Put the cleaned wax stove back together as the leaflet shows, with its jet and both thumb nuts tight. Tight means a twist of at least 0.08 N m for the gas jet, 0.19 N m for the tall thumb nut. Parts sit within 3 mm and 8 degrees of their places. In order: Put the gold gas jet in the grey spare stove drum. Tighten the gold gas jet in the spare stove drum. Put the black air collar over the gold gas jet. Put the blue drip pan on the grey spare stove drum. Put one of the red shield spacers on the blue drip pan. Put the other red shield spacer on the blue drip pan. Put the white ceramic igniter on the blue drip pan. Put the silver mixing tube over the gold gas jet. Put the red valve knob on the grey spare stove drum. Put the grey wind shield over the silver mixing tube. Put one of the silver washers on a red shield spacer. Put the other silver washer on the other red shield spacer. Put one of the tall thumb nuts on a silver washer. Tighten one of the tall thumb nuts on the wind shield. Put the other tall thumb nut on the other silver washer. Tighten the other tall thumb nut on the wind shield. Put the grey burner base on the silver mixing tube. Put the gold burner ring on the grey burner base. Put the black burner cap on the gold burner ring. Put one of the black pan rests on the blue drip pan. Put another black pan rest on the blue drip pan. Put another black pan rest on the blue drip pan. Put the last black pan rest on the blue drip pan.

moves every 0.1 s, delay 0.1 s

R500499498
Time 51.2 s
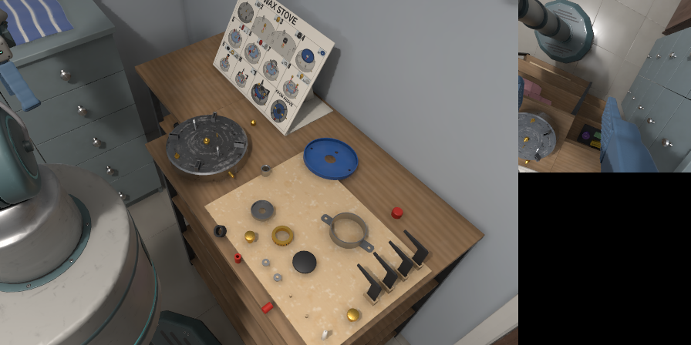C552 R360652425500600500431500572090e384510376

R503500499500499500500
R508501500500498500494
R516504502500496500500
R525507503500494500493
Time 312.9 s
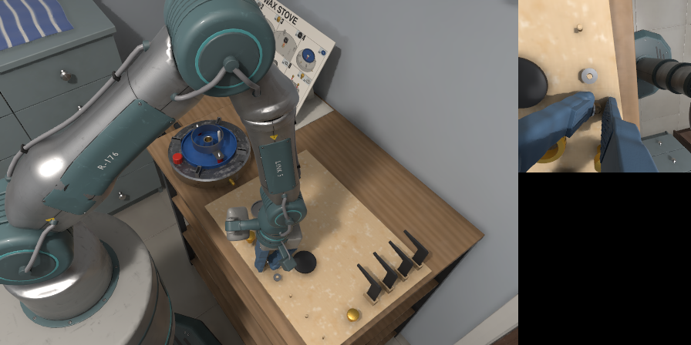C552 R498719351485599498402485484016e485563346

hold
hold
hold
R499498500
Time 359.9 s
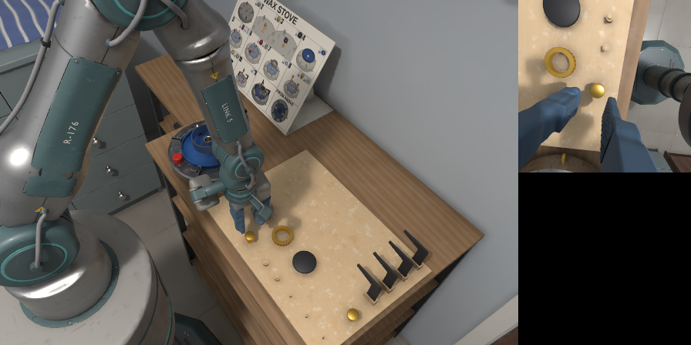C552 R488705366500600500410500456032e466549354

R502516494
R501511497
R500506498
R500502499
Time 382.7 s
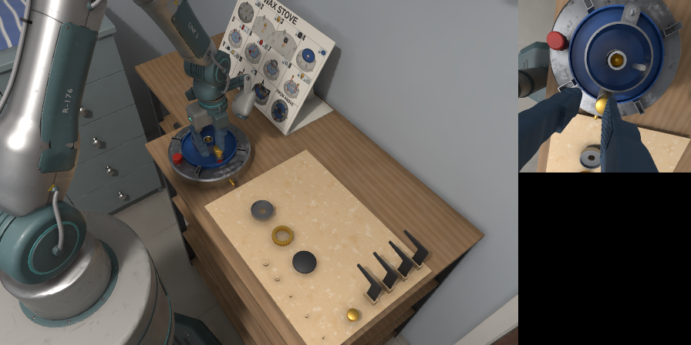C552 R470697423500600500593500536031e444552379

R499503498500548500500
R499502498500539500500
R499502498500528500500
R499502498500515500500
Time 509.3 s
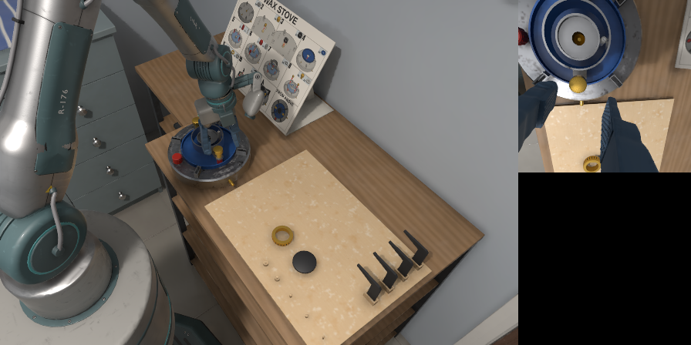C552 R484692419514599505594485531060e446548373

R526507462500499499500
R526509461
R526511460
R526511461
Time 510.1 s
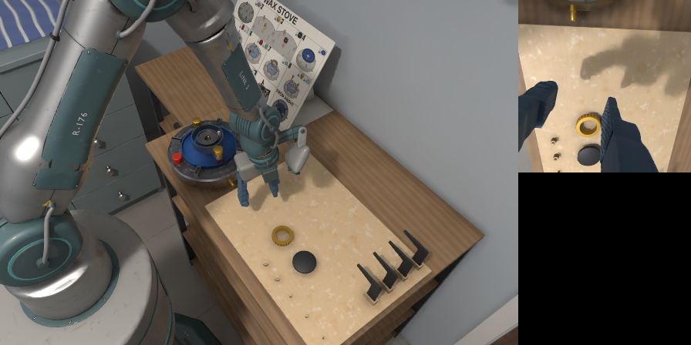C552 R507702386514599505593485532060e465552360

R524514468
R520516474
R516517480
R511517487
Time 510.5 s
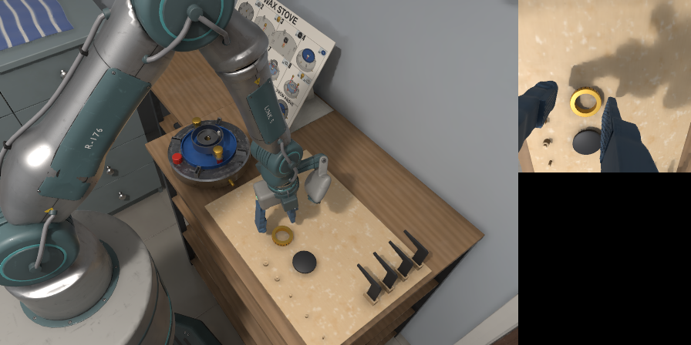C552 R516710375514599505593485532060e475557355

R507515493
R503510497
R500505499
hold
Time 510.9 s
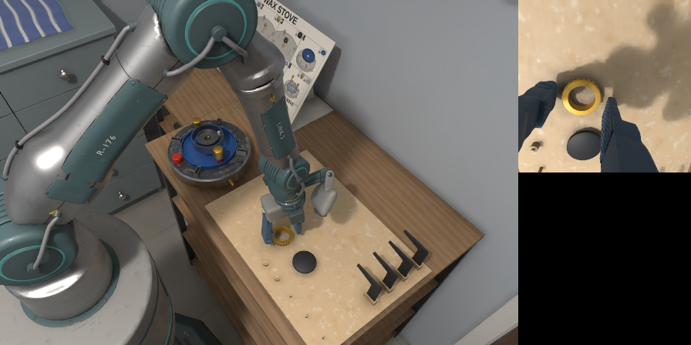C552 R518715373514599505593485532060e480562356

R499499500
hold
hold
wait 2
R498499501
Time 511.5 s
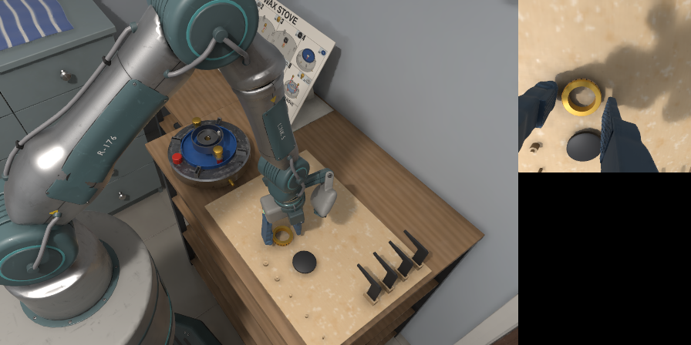C552 R518715373515599505593485532060e480562356

hold
hold
hold
R498500500
R498502500
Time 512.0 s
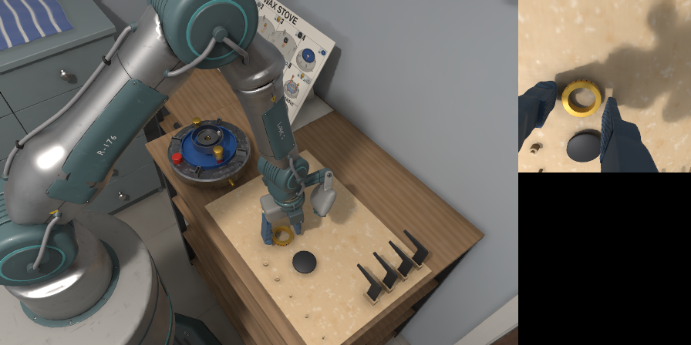C552 R518715373515599505593485532060e480562356

R498504499
R498504499500501501500
R497503499
R497502499
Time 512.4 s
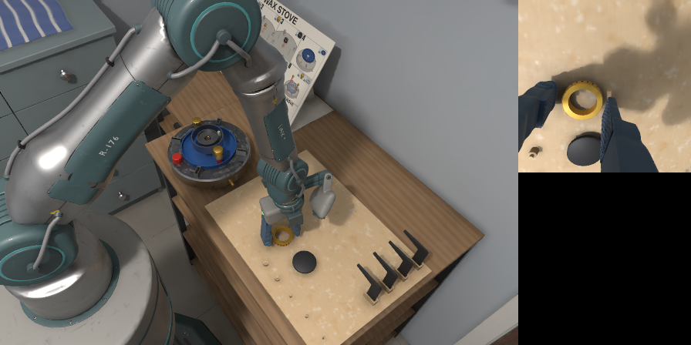C552 R517717373514599504594486531060e481563356

R498501500
R499500500
hold
hold
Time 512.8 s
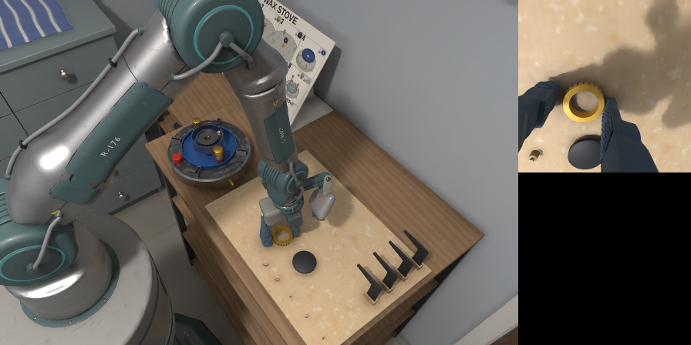C552 R517718373514599504594486531060e481564357

R498498500
R498498500500500500494
hold
hold
hold
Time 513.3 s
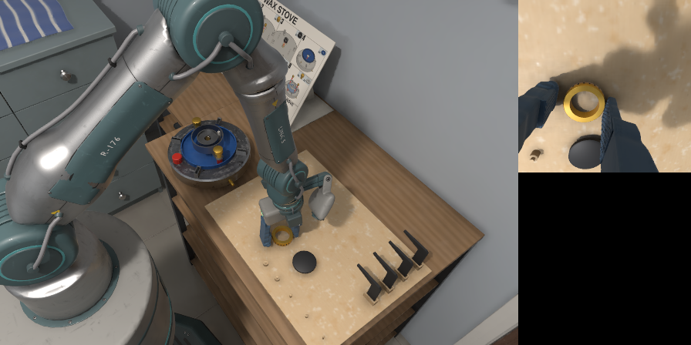C552 R517718373514599504594486531054e481564357

R499499500500500500496
hold
R499499500
hold
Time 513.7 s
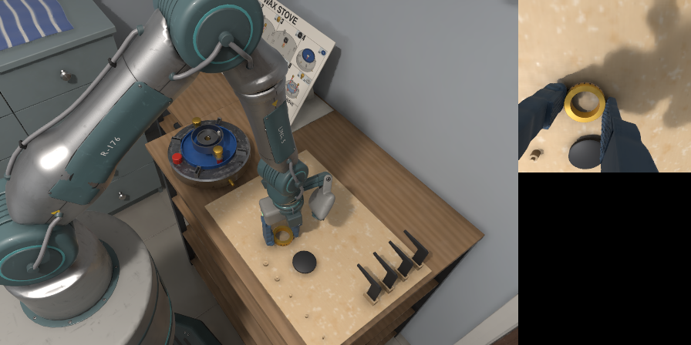C552 R517718373513599504594486531050e481564357

R499499500500500500496
hold
hold
hold
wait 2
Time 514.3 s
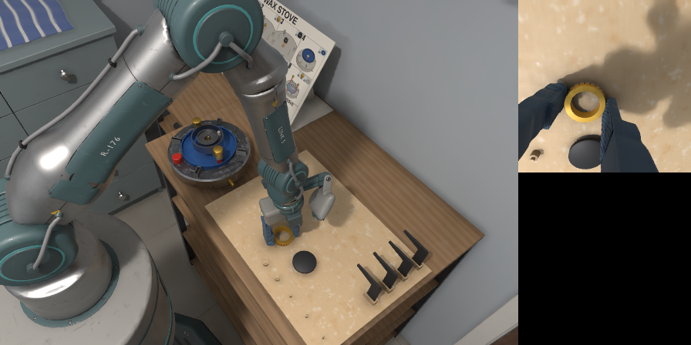C552 R517718373513599504594486531050e481564357

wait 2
R499497500
R498494500
R497488502
R494483506
R488476513
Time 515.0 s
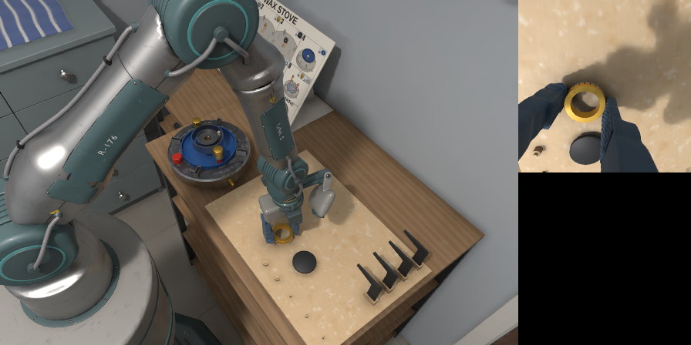C552 R516714374513599505594486531050e478560356

R482472520
R478471528
R475474532
R472479535
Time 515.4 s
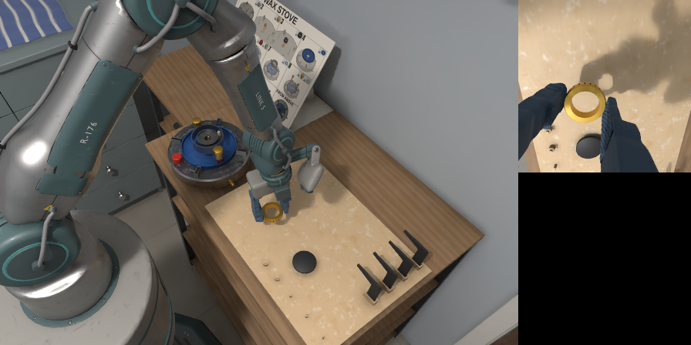C552 R508702385514599504594486531050e466552360

R471483537
R470485539
R469486540
R470486540
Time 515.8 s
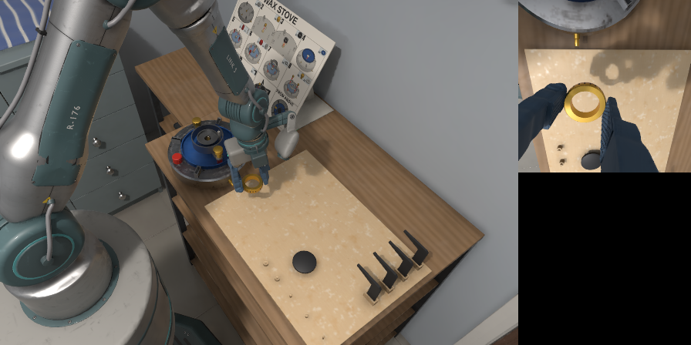C552 R495696401514599504594486531050e454548366

R470487540
R470488540
R470489540
R470493540
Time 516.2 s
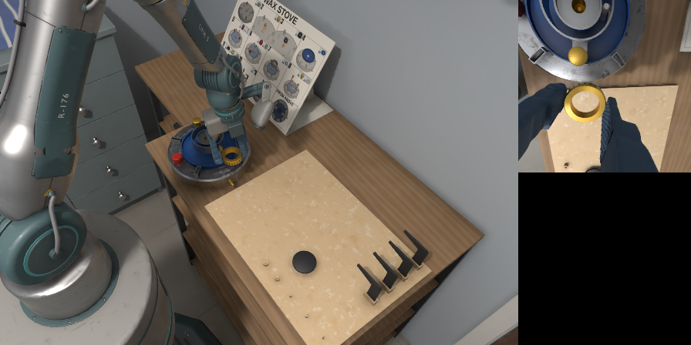C552 R482691419514599504594486531050e445547373

R470497539
R471501536
R474503531
R482505522
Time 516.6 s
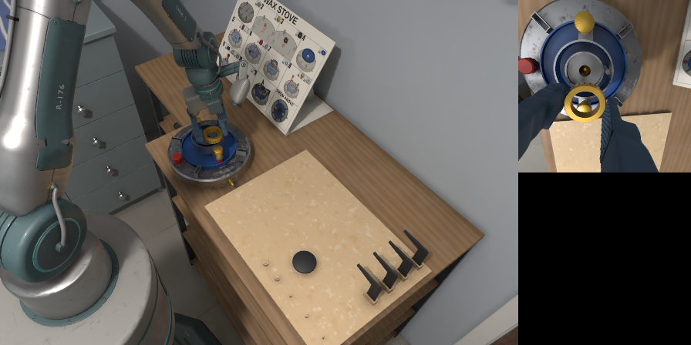C552 R470691435514599504594486531050e438550381

R490508512
R496509505
R498510501
R499507499
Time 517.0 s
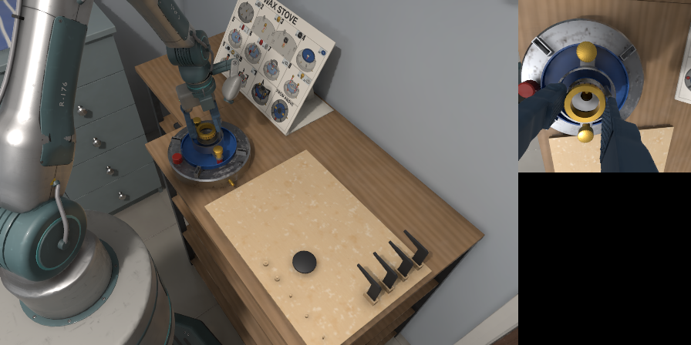C552 R467696438513599504594486531050e437553385

R500504499
hold
hold
hold
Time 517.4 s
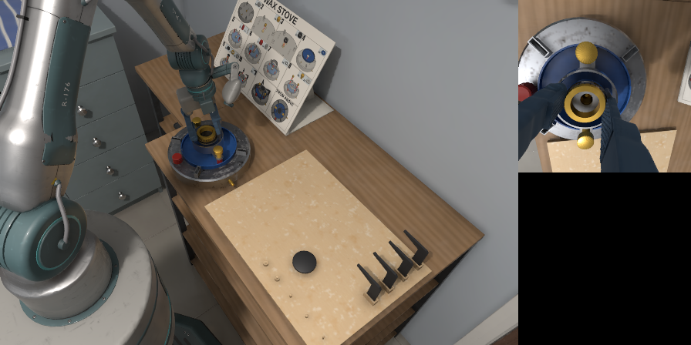C552 R467697439513599504594486531050e438554386

hold
R500499498
R501499497
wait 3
R500499499500500500514
hold
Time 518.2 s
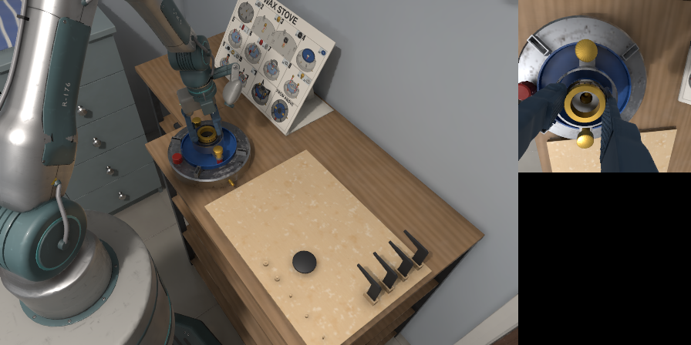C552 R468697438513599504594486531050e438554386

R500498499500500500503
hold
hold
hold
